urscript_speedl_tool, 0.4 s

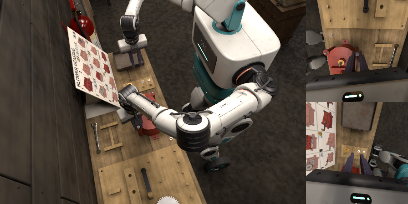R -146 855 764, 0 100 0, 95 0 30, 24. L -133 907 436, 0 100 -1, -89 0 -45, 14. Base. Camera 1824, -6 85 53, 100 7 0

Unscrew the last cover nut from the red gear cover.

speedl(in_tool([0.000, 0.000, 0.000, 0.00, 0.00, 0.00]), a=5) # right
rq_move(207) # right
speedl(in_tool([0.000, 0.000, 0.000, 0.00, 0.01, -0.01]), a=5) # left
rq_move(198) # left
set_base([0.000, 0.000, 0.000])
